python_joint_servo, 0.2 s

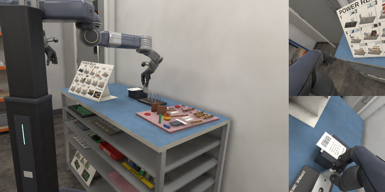R joints 54 83 -108 41 134 -59 -77, 591 -425 126, -1 -5 -100, 66 75 -5, 3, tips 16 36 124, 24 54 126, 6 54 125, -10 43 56, -22 42 51. L joints 7 34 7 118 1 -116 -8, 463 269 266, 0 0 -100, -99 -10 0, 96, tips 15 12 123, 21 -106 124, 4 -106 125, -13 -107 122, -28 -104 102. Torso joints 699. Base. Camera -900 -672 428, 95 16 -25, 18 -98 4
right.servo_j([0.936, 1.452, -1.882, 0.714, 2.332, -1.026, -1.339])
right.gripper.move(0.003)
right.move_thumb(0.016, 0.036, 0.124)
right.move_index(0.024, 0.054, 0.126)
right.move_middle(0.006, 0.054, 0.125)
right.move_ring(-0.010, 0.043, 0.056)
right.move_little(-0.022, 0.042, 0.051)
left.servo_j([0.124, 0.596, 0.130, 2.066, 0.023, -2.017, -0.136])
left.gripper.move(0.096)
left.move_thumb(0.015, 0.012, 0.123)
left.move_index(0.021, -0.106, 0.124)
left.move_middle(0.004, -0.106, 0.125)
left.move_ring(-0.013, -0.107, 0.122)
left.move_little(-0.028, -0.104, 0.102)
torso.move(0.699)
base.move(0.000, 0.000, 0.000)

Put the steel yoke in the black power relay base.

right.servo_j([0.935, 1.441, -1.880, 0.709, 2.326, -1.022, -1.345])
right.gripper.move(0.000)
right.move_thumb(0.018, 0.050, 0.119)
right.move_index(0.023, 0.047, 0.123)
right.move_middle(0.006, 0.048, 0.122)
right.move_ring(-0.010, 0.044, 0.055)
right.move_little(-0.021, 0.041, 0.052)
